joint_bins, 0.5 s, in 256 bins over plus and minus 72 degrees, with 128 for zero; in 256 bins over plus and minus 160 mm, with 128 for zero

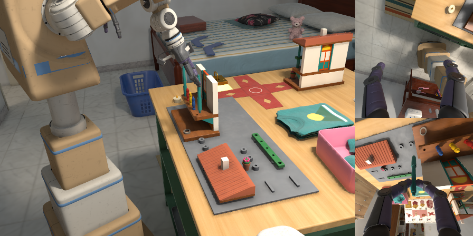R joints 116 20 -126 121 -73 -11 134, 402 -267 1025, 34 -25 -91, 60 80 0, 4, tips 0 -11 146, 0 10 146. L joints 123 44 -111 113 -83 22 -114, 358 309 1109, 0 0 -100, 0 -100 0, 126, tips 0 75 146, 0 -74 147. Torso joints 595. Base. Camera -228 -1121 1457, 47 75 -47, 82 -56 -7

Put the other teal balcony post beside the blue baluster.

120 118 129 117 128 127 129 0 128 128 128 128 128 128 128 128 128 128 128 128 128 255 128 128 128 128 128 128 128 128 128 128
